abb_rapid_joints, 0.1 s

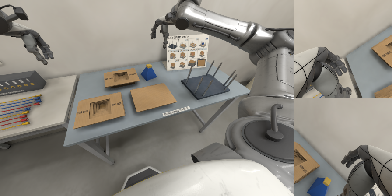R joints 72 80 -50 114 69 -65 45, 694 -322 343, 23 3 -97, 95 19 23, 87, tips 10 -1 134, 26 103 135, 7 103 135, -11 44 72. L joints 76 59 -42 109 66 -97 58, 686 233 339, 0 0 -100, -100 0 0, 37, tips 14 -24 134, 26 -77 135, 7 -78 135, -11 -44 71. Torso joints 696. Base. Head -21 48. Camera 130 -29 543, 63 -24 -74, -36 -93 0
T_ROB_R: MoveAbsJ [72.3,80.0,-49.9,113.8,69.1,-64.7,45.1], vmax, fine, tool0;
T_ROB_R: g_MoveTo 87.2;
T_ROB_R: Set_thumb [10.2,-0.7,133.6];
T_ROB_R: Set_index [25.5,102.8,135.3];
T_ROB_R: Set_middle [6.9,102.7,135.4];
T_ROB_R: Set_ring [-10.7,43.6,71.5];
T_ROB_L: MoveAbsJ [75.5,59.3,-41.5,109.3,66.2,-96.8,58.2], vmax, fine, tool0;
T_ROB_L: g_MoveTo 37.5;
T_ROB_L: Set_thumb [14.2,-24.0,133.8];
T_ROB_L: Set_index [25.8,-77.5,135.3];
T_ROB_L: Set_middle [7.2,-77.8,135.2];
T_ROB_L: Set_ring [-10.9,-43.7,71.4];
Set_torso [695.9];
Set_base [0.0,0.0,0.0];
Set_head [-21.3,47.5];

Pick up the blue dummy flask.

T_ROB_R: MoveAbsJ [72.0,79.2,-49.0,113.2,69.9,-67.7,46.0], vmax, fine, tool0;
T_ROB_R: g_MoveTo 87.5;
T_ROB_R: Set_thumb [10.4,-0.4,134.1];
T_ROB_R: Set_index [25.5,103.1,135.6];
T_ROB_R: Set_middle [6.9,102.3,135.4];
T_ROB_R: Set_ring [-10.7,43.5,71.0];
T_ROB_L: MoveAbsJ [75.4,59.3,-41.5,109.3,66.1,-96.8,58.2], vmax, fine, tool0;
T_ROB_L: Set_thumb [14.1,-24.0,133.8];
T_ROB_L: Set_index [25.8,-77.5,135.2];
T_ROB_L: Set_middle [7.4,-77.4,135.2];
T_ROB_L: Set_ring [-11.1,-43.7,70.9];
